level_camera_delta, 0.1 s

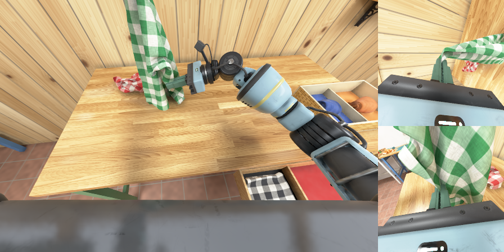R -68 285 381, -95 31 1, 1 0 100, 2. L -151 -45 410, 0 50 87, 0 87 -50, 2. Base. Head 0 55. Camera 1248, 0 82 57, 100 0 0

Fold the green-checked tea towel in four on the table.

R503504500500500500499 L500500500500500500498 B500500500
